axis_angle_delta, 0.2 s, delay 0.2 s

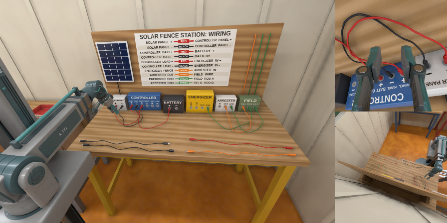R 114 587 108, 15 34 -93, -91 42 0, 28. Base. Camera 596 -264 673, -13 83 -54, 99 12 -5

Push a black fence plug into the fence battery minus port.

position: 11.0 -5.4 -0.5; rotation: 0.00 -0.03 -1.00 21.1
base: 0.0 0.0 0.0
